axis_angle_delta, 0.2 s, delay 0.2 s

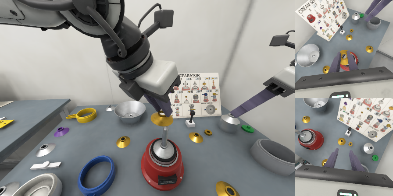R 426 -342 1010, 37 17 -91, 43 -90 0, 46. L 403 -65 1042, 38 -42 -82, -74 -67 -1, 25. Base. Camera 161 -5 1208, 89 -4 -46, -5 -100 0

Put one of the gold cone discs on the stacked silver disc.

left position: -1.2 -1.3 -0.8; rotation: -0.19 -0.06 -0.98 2.0; gripper: 1.5
base: 0.0 0.0 0.0
